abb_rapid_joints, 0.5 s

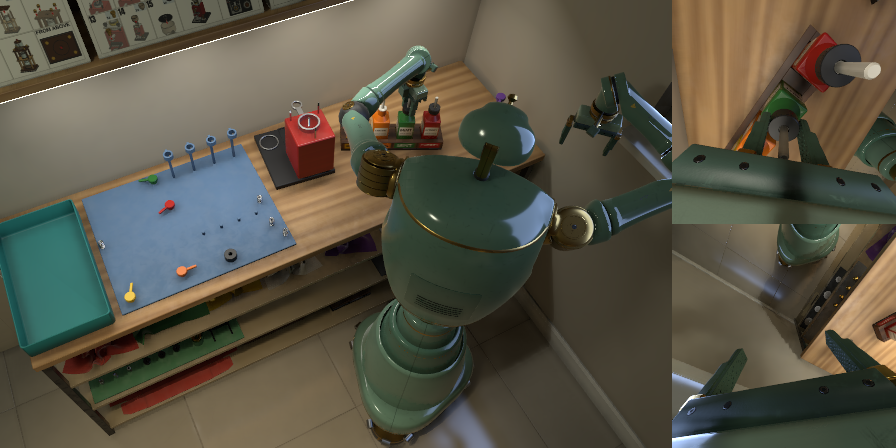R joints 125 57 -94 114 -112 127 -166, 397 -261 1186, 0 0 -100, 0 100 0, 110. L joints 71 32 -55 72 108 -128 -149, 575 265 965, 0 0 -100, -70 -71 0, 37. Torso joints 353. Base. Camera -905 76 2451, 53 15 -83, 33 -94 4
T_ROB_R: MoveAbsJ [125.5,56.9,-94.4,114.4,-112.2,127.0,-165.8], vmax, fine, tool0;
T_ROB_R: g_MoveTo 110.0;
T_ROB_L: MoveAbsJ [70.8,31.9,-54.8,71.8,108.1,-127.7,-148.5], vmax, fine, tool0;
T_ROB_L: g_MoveTo 37.5;
Set_torso [352.5];
Set_base [0.0,0.0,0.0];

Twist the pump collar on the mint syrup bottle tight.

T_ROB_L: MoveAbsJ [70.3,31.7,-54.1,71.8,107.9,-128.1,-154.0], vmax, fine, tool0;
T_ROB_L: g_MoveTo 31.3;
Set_base [0.1,-0.2,0.0];
